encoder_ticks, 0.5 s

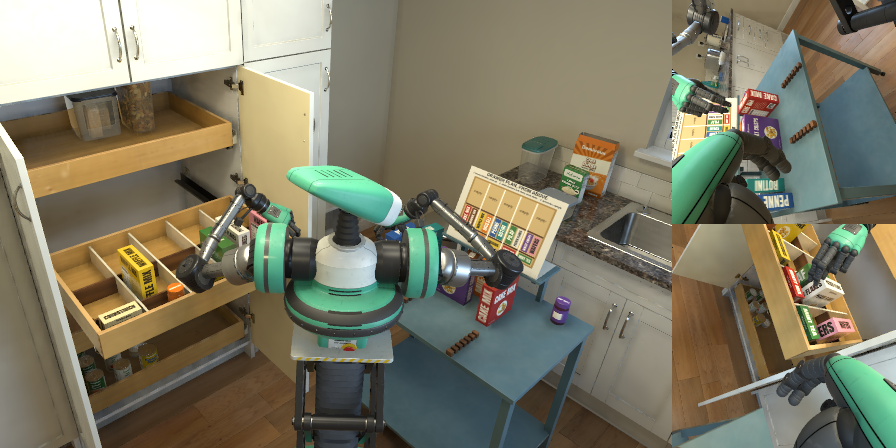R joints 42 65 -29 126 93 -75 -36, 390 -172 1141, 21 -4 -98, 16 99 -1, 61, tips 15 9 124, 23 85 126, 6 85 126, -10 40 66, -21 39 59. L joints 30 53 -13 111 100 -88 -89, 430 203 1129, 45 -21 -87, 44 90 1, 61, tips 15 -9 124, 23 -85 125, 7 -85 125, -10 -41 66, -21 -39 59. Torso joints 379. Base. Camera -1241 51 2153, 86 -1 -50, 1 -100 4
2524,2791,1714,3480,3103,1197,1640,61,15,9,124,23,85,126,6,85,126,-10,40,66,-21,39,59,2393,2651,1895,3314,3185,1048,1038,61,15,-9,124,23,-85,125,7,-85,125,-10,-41,66,-21,-39,59,379,0,0,2048

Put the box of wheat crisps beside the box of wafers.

2523,2791,1714,3480,3103,1198,1640,61,15,9,124,23,85,126,6,84,126,-10,40,66,-21,39,59,2392,2651,1896,3315,3184,1049,1038,61,15,-8,124,23,-84,125,7,-85,125,-10,-41,66,-21,-39,59,379,-4,-4,1897
